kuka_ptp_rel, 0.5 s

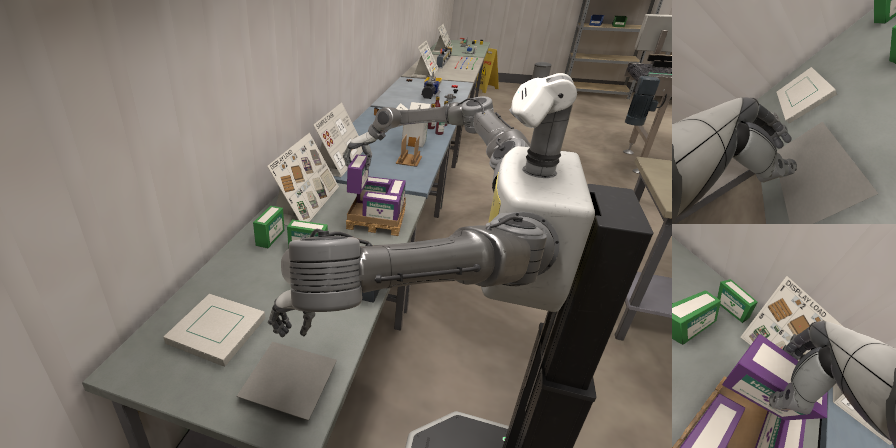R joints 49 87 -63 64 -63 41 154, 651 -626 258, 0 0 -100, 100 6 0, 51, tips 13 15 134, 25 82 135, 7 83 136, -11 83 131. L joints 91 69 -107 123 -136 54 -86, 545 236 191, 0 0 -100, -100 0 0, 27, tips 15 -29 135, 25 -72 135, 6 -72 135, -11 -73 131. Torso joints 832. Base. Camera 172 975 986, 29 -81 -51, -94 -34 0

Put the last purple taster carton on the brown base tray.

R: PTP_REL {A1 -6.50, A2 -3.56, A3 0.30, A4 -1.63, A5 1.87, A6 -6.68, A7 -4.17}
R: GRIP(36.0)
L: PTP_REL {A1 -0.01, A2 0.03, A3 0.01, A4 0.08, A5 -0.06, A6 0.04, A7 0.05}
L: GRIP(26.5)
